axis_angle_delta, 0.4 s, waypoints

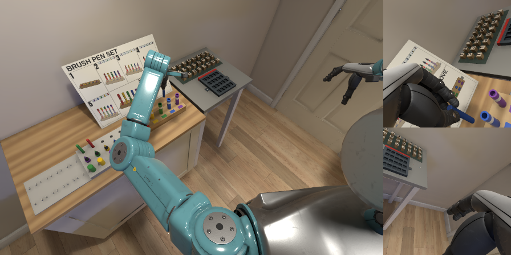R 484 -296 302, 0 0 -100, 100 0 0, 96, tips 15 -12 123, 21 106 124, 4 106 125. L 642 337 201, 4 0 -100, -100 -8 -4, 2, tips 15 -38 124, 24 -55 126, 6 -54 125. Base. Camera 53 309 742, 56 -11 -82, -10 -99 6

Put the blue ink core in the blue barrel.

right position: 0.0 0.0 0.0; rotation: 0.96 -0.18 0.20 0.1
left position: 1.0 -2.0 0.1; rotation: 0.21 -0.98 0.04 0.3; gripper: 0.0; thumb: 0.0 -0.4 -0.2; index: -0.1 0.4 -0.1; middle: 0.0 0.2 0.0
base: 0.0 0.0 0.0
